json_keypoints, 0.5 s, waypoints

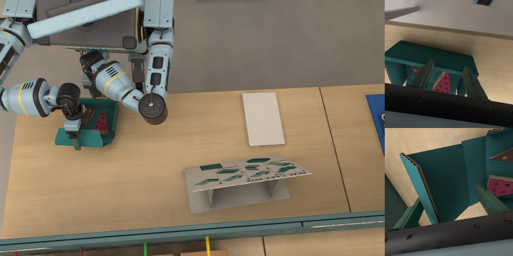R 473 -42 890, 36 0 -93, -93 1 -36, 98. L 262 -2 821, 22 -1 -98, 2 100 0, 56. Base. Camera 904 338 2090, -37 4 -93, -2 100 5
{"right": {"points": [430.5, -42.4, 1002.2, 528.3, -42.6, 911.0, 418.1, -41.3, 869.1]}, "left": {"points": [235.8, -1.7, 938.5, 262.5, 35.6, 821.3, 260.9, -40.2, 821.3]}, "base": [0.0, 0.0, 0.000]}

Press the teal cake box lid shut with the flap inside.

{"right": {"points": [405.3, -42.7, 1011.3, 499.6, -43.3, 917.1, 390.1, -42.3, 878.8]}, "left": {"points": [237.3, -1.8, 932.7, 262.5, 35.6, 815.2, 261.4, -40.2, 815.3]}, "base": [-0.1, -0.1, 0.000]}
